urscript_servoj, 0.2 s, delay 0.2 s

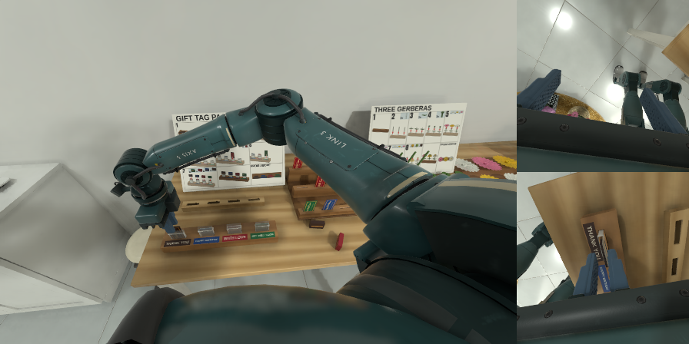R joints 94 3 -107 80 -82 74 8, 444 54 101, -2 1 -100, 92 -39 -2, 15. L joints 85 85 -75 120 95 -98 36, 352 378 213, 0 0 -100, 0 -100 0, 110. Torso joints 378. Base. Head -28 42. Camera 103 -39 533, 65 -35 -67, -47 -88 0
servoj([1.6403, 0.0458, -1.8704, 1.4032, -1.4244, 1.2885, 0.1477]) # right
rq_move(220) # right
servoj([1.4825, 1.4750, -1.3131, 2.0944, 1.6498, -1.7187, 0.6245]) # left
rq_move(0) # left
set_torso([0.378])
set_base([0.000, 0.000, 0.0000])
set_head([-0.4903, 0.7343])

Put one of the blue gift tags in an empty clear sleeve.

servoj([1.6609, 0.0512, -1.8544, 1.4114, -1.4093, 1.3085, 0.1480]) # right
